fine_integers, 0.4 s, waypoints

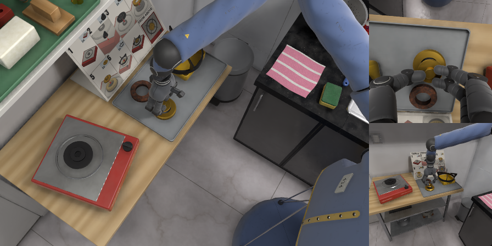R 792 -151 56, 1 1 -100, 13 99 1, 14, tips 0 -22 159, 15 16 160, -15 14 160. Base. Camera 502 388 1262, 14 -38 -91, -90 -43 4
79194,-15061,5583,2086,31288,118,1441,0,-2176,15879,1517,1615,16043,-1517,1414,15988,0,0,0

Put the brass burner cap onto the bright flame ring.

79002,-15170,5297,2090,31301,135,46,0,-1382,15454,1517,882,15680,-1517,880,15699,-21,-17,-2
